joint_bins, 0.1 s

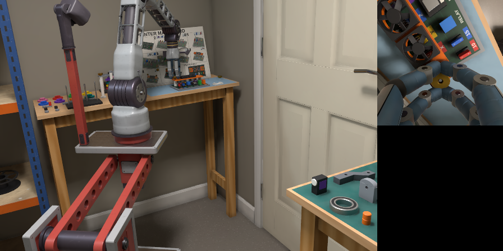R joints 12 15 109 0 56 166, 793 -99 915, 0 0 -100, -100 -5 0, 0, tips 19 -5 147, 18 6 147, -18 5 146, -18 -2 145. Torso joints 262. Base. Camera -1072 -509 1272, 93 18 -32, 17 -98 -6

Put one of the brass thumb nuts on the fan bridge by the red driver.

128 128 128 128 128 128 0 128 128 128 128 128 128 128 128 128 128 128 128 128 128 128 128
